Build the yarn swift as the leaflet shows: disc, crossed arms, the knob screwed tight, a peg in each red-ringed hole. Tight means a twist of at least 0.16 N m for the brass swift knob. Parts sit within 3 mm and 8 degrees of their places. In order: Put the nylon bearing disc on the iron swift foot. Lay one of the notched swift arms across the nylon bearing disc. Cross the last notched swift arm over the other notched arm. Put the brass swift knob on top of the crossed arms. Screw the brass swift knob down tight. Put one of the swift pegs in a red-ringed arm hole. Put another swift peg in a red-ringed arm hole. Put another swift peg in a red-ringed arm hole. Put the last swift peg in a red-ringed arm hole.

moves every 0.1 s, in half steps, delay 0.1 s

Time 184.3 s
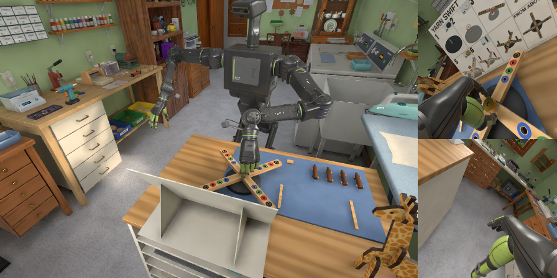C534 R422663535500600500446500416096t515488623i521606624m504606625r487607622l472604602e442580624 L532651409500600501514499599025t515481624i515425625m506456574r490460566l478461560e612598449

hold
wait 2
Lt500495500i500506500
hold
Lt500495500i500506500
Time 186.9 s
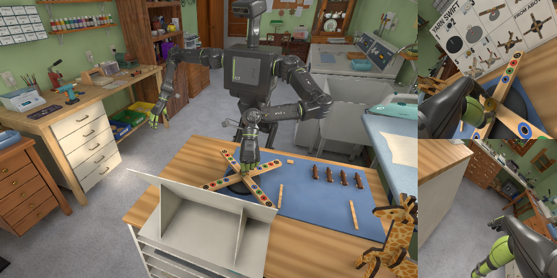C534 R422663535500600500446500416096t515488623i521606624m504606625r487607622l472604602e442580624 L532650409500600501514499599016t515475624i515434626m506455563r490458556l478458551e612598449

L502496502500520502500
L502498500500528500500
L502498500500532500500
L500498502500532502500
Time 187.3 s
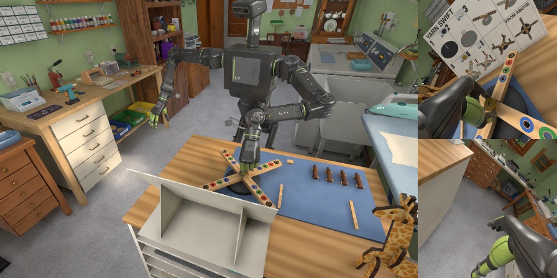C534 R422663535500600500447500415096t515488623i521606624m504606625r487607622l472604602e442580624 L532650409500600501529499596016t517475624i515433626m506455563r490457556l478458551e615597449

L502498502500532502500
L502498502500532500500t497487497
L504498502500532500500
L504498500500532500500
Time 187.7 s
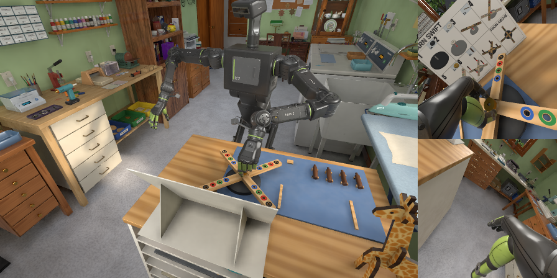C534 R422663535500600500446500416096t515488623i521606624m504606625r487607622l472604602e442580624 L532650409500600501551499586015t518474624i515433626m506455563r490457556l478458551e619597450

L504498500500530502500
L504498500500530502500
L504498502500532500500t494489497
L502498502500534500500
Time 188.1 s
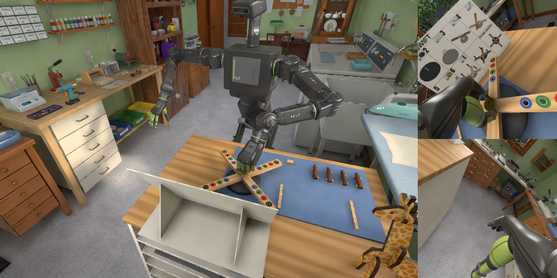C534 R422663535500600500446500416096t515488623i521606624m504606625r487607622l472604602e442580624 L532650409499600501566500575015t519474624i515433626m506455563r490457556l478458551e622596450

L502498502500532500500
L500498504500532502500
L502498502500488500500
L500498504
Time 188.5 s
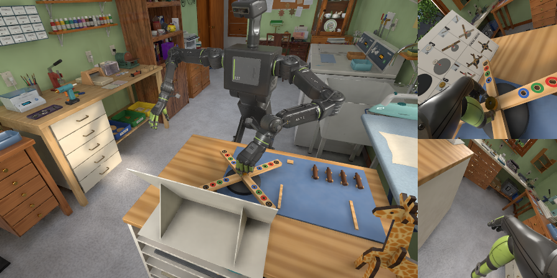C534 R422663535500600500447500416096t515488623i521606624m504606625r487607622l472604602e442580624 L533650408500600501581500558014t514473624i515433626m506455563r490457556l478458551e624595451

Lt501491498i502515496
hold
Lt504491498
L502498502t502495499i501507498
Lt499500500i500499500
Lt499502500i500497500
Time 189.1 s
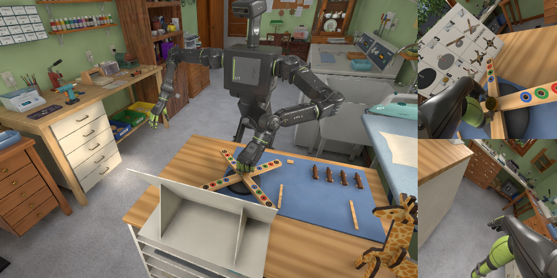C534 R422663535500600500446500416096t515488623i521606624m504606625r487607622l472604602e442580624 L533650408500600501575500566013t512473624i515434625m506455563r490457556l478458551e623595450

Lt499504500i500496500
Lt501505500i500495500m500500502r500501502l500501501
Lt503503500m500500506r500503503l501503503
Li500498500r500502506l501502505
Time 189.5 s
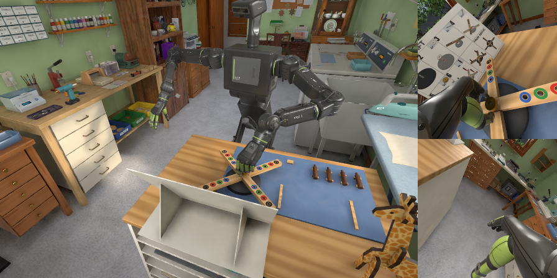C534 R422663535500600500446500416096t515488623i521606624m504606625r487607622l472604602e442580624 L533650409500600501575499566020t511477624i515429626m506455563r490458556l478459551e623595451

Lt503501501m500500506r500501504
Ll500500502
Li500501500r500500502l500500502
Lm500500502
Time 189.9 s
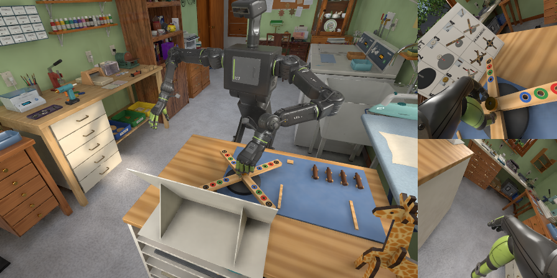C534 R422663535500600500446500416096t515488623i521606624m504606625r487607622l472604602e442580624 L533651408500600501575499566023t514479624i515427626m506456570r490460561l479461556e623595451

Lm500500502r500500502l500500502
Lr500500502l500500502
Lm500500502r500500502
L502498500500486500500r500500502
L500498500500462500500m500501501l501500501
L498498502500444500500
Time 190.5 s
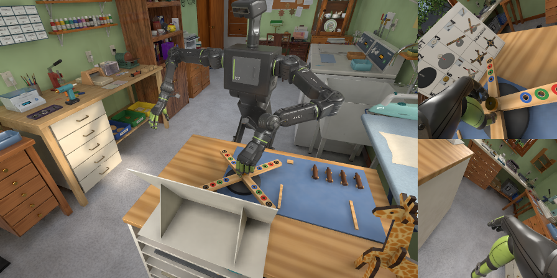C534 R422663535500600500447500416096t515488623i521606624m504606625r487607622l472604602e442580624 L533650408500600501572499569022t515479625i515428626m506456574r490460565l478461559e623596450

L498498502500438500500
L500498500500436498500
L500498500500436498500
L500498498500438500500
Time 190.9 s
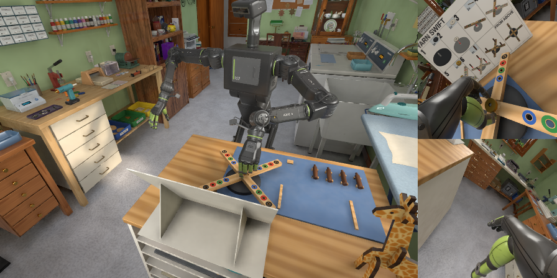C534 R422663535500600500446500416096t515488623i521606624m504606625r487607622l472604602e442580624 L532650408500600501537499593022t515479625i515428626m506457574r490460566l479461560e617598450

L500498498500438500500
L500498500500436500500t501498499
L500498500500450498500
L500498500500476498500
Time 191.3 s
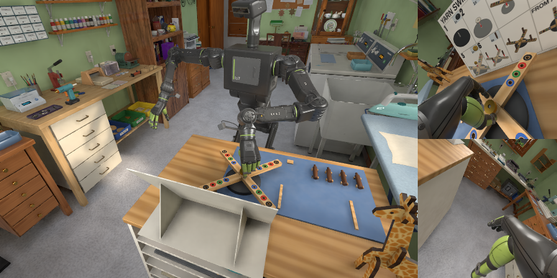C534 R422663535500600500446500416096t515488623i521606624m504606625r487607622l472604602e442580624 L532650408499600501491499600023t514480625i515428626m506457574r490460566l479461560e606601449

hold
Lt501497500
hold
Lt501496500
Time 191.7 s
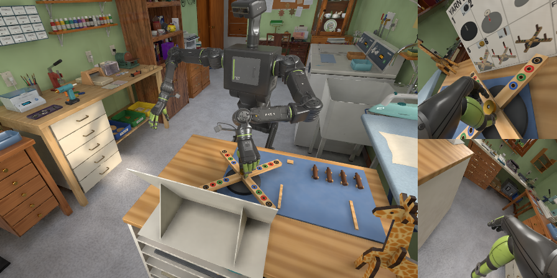C534 R422663535500600500447500416096t515488623i521606624m504606625r487607622l472604602e442580624 L531650408500600501480499598023t514480624i515428626m506457574r490460566l479461560e603601449

Lt501496500
L504498500
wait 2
Lt501496499
Lt500498500i500506500
L502498500
Lt500499500i500506500
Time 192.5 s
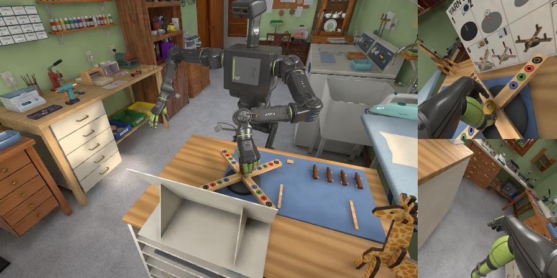C534 R422663535500600500446500416096t515488623i521606624m504606625r487607622l472604602e442580624 L532650408500600501480499598022t515480625i515429626m506457574r490460566l479461560e603601449

Li501506500
Li501506500
Li501507500
Lt500495499i500504499
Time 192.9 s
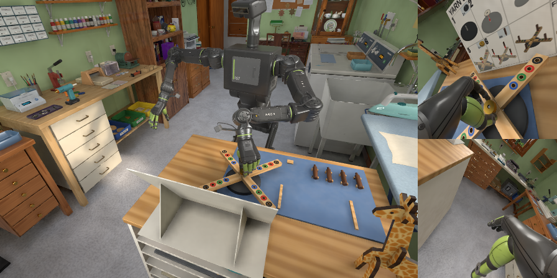C534 R422663535500600500447500416096t515488623i521606624m504606625r487607622l472604602e442580624 L532650408500600501480499598019t515481625i516437626m506457574r490460566l479461560e603601449

Lt501490498i501508497m500500499r500500499l500500499
Lt501485497i502512495m500500497r500500497l500500497
Lt501484497i502513495
Lm500500497r500500497l501500497
Lm500500497r500500497
Lm500500497l501499498
Lm500500497r500500497l500500498
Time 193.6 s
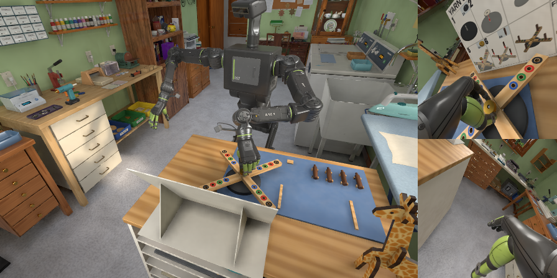C534 R422663535500600500446500416096t515488623i521606624m504606625r487607622l472604602e442580624 L532650408500600501480499598017t515479624i516438625m507457570r491460562l479461556e603601449

hold
Lm500500497r499500497l500500498
hold
Lm500500497r500499498l500499498
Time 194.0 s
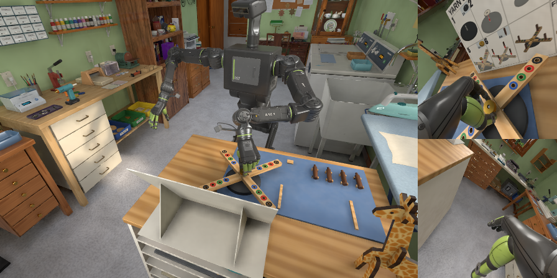C534 R422663535500600500446500416096t515488623i521606624m504606625r487607622l472604602e442580624 L532650408500600501480499598017t515479624i516438625m507456567r490460559l479461553e603601449

hold
hold
Li502513496m500499499r499499499l500499499
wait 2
L504498502500504500500r500498499l500499500
L504498502500514500500
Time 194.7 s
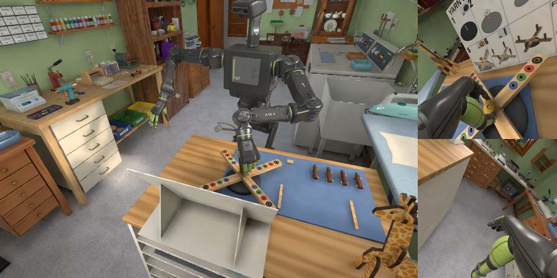C534 R422663535500600500446500416096t515488623i521606624m504606625r487607622l472604602e442580624 L532650408500600501481499598017t515479624i516438625m507455563r490459556l478459551e603601449

L502498500500520502500
L502498500500522502500
L502498500500522500500
L502498500500522500500
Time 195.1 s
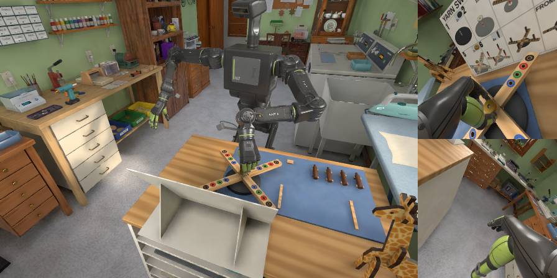C534 R422663535500600499447500416096t515488623i521606624m504606625r487607622l472604602e442580624 L532650408500600501495499600017t517479624i516438625m507455563r490457556l478458551e606601449

L502498502500522502500t498486497
L502498502500522502500
L502498500500522500500t495487497i502514496
L502498500500522500500
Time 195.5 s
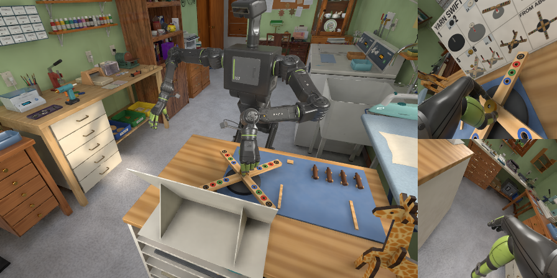C534 R422663535500600500447500416096t515488623i521606624m504606625r487607622l472604602e442580624 L532650408500600501509499600017t519478624i515438625m507455563r490457556l478458551e610601449

L502498502498524500500
L504498502498524502500
L506498500502490500500
Lt494487497
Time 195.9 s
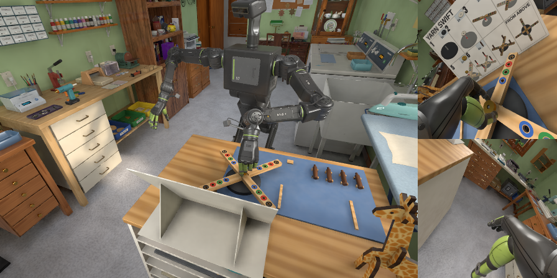C534 R422663535500600500446500416096t515488623i521606624m504606625r487607622l472604602e442580624 L531650408500600501525499597016t519478624i515438626m507456563r490457556l478458551e613600450

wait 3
L504498500500500500500t497494499i501508498
Lt499500500i500501500
Lt500502500i500498500
Lt500504500i500496500
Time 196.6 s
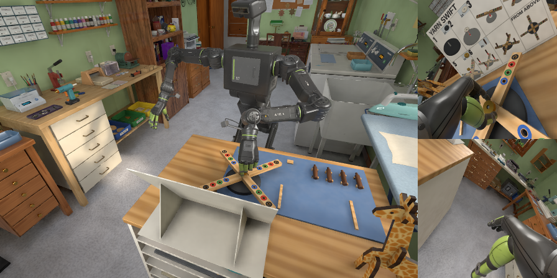C534 R422663535500600500446500416096t515488623i521606624m504606625r487607622l472604602e442580624 L531650408500600501517499598017t517479624i515437626m507456563r490457556l478458551e611601450

Lt499505500i500490500m500500502r500501502l500501501
Li500491500m500503504r500502506l501503503
Lt499499500i500495500m500502507r500501504l500501504
Lt499495500m500501507r500503504l500501503
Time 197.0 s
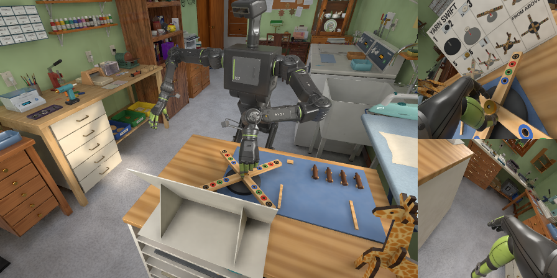C534 R422663535500600500447500415096t515488623i521606624m504606625r487607622l472604602e442580624 L531650408500600502517498599026t516483625i515428626m507457565r490458558l478460552e611601450

Lm499499506r500502504l500499504
L502498502
hold
Lm500499501r500499502l500500501
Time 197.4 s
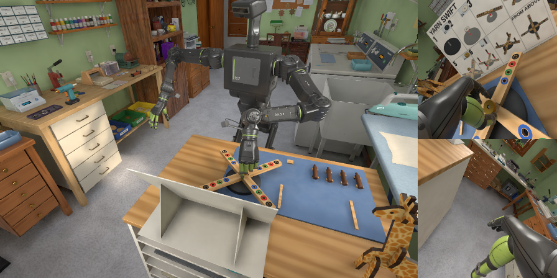C534 R422663535500600500447500416096t515488623i521606624m504606625r487607622l472604602e442580624 L531650408500600502517498599023t515480625i515427626m506457573r490461564l478459557e611601450

hold
hold
L502498500500486500500l501501501
L504498500500462500500t500498499r500500501
L504498500500444500500
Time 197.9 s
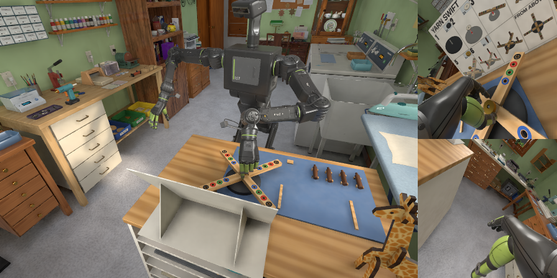C534 R422663535500600500446500416096t515488623i521606624m504606625r487607622l472604602e442580624 L531650408500600502510498600023t515480625i515427626m506456574r490460566l478460559e610601450

L504498500500438500500l500501501
L504498500500436500500t500498500
L504498500500436500500
L504498500500438498500
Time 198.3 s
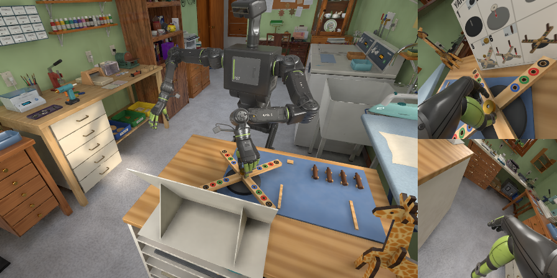C534 R422663535500600500446500416096t515488623i521606624m504606625r487607622l472604602e442580624 L531650408499600502470498595022t515479624i515427626m506456574r490460566l479461560e600603450

L504498502500440498500
L502498502500442500500
L504498500500450500500
L504498500500472500500t501500500
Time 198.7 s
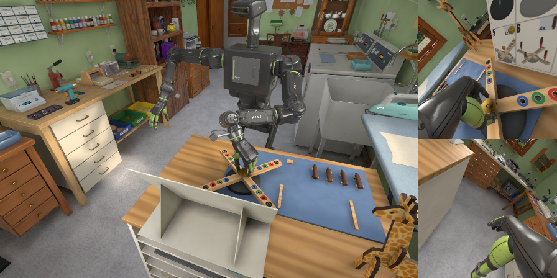C534 R422663535500600500446500416096t515488623i521606624m504606625r487607622l472604602e442580624 L531650408498600501428498569021t515478624i515427626m506456574r490460566l478461560e587605452

Lt500501500
hold
hold
hold
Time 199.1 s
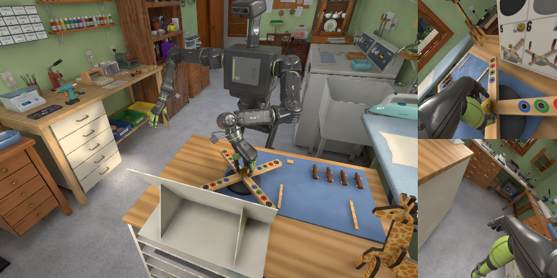C534 R422663535500600500446500416096t515488623i521606624m504606625r487607622l472604602e442580624 L532650408498600501423498564022t515478624i515427626m506456574r490460566l478461560e584605453

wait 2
Lt500496500i500507499
hold
Lt500496500
Lt500501500i500504500
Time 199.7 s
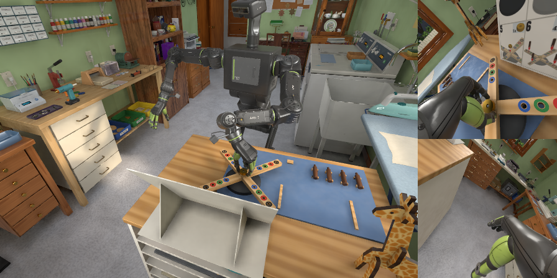C534 R422663535500600500446500416096t515488623i521606624m504606625r487607622l472604602e442580624 L532650408498600501423498564018t515477624i515432625m506456574r490460566l478461560e584605453

L504498500i500504500
Lt500496499i500502499
Lt501488497i501509497m500500498r500500498l501499498
Lt501485497i501510497m500500497r500500497
Li501510497m500500497r500500497l501500497
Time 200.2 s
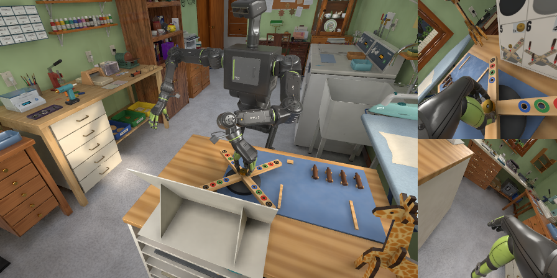C534 R422663535500600500446500416096t515488623i521606624m504606625r487607622l472604602e442580624 L532650408498600501423498564016t515476624i516435625m506456573r490460566l479461559e584605453

Lm500500497r500500497l501500497
Lt501486497i502511497m500500497r500500497
Li502512497m500500497r500500497l500500498
Lt501485497m500500497r500500497l500500498
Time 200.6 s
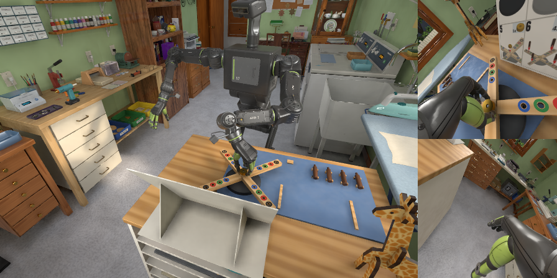C534 R422663535500600500446500416096t515488623i521606624m504606625r487607622l472604602e442580624 L531650408498600501423498564014t515475624i516435625m506456569r490460562l479460556e584605453

Lt501485496i501513496m500500497l500500498
Lt501484496m500500497r500499497l500499498
Lt501483495i502515495m500500497l500499498
Lt502480494i503517494m500499498
